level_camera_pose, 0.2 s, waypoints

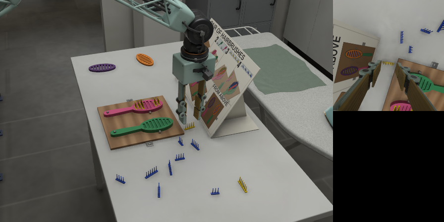R 95 834 1090, -1 100 0, -89 -1 -45, 47. Base. Camera 1779, 1 60 80, 100 -1 0
R524709523499600500411499455047 B500500500

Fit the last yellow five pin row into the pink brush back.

R524709523500600500412500453047 B500501500
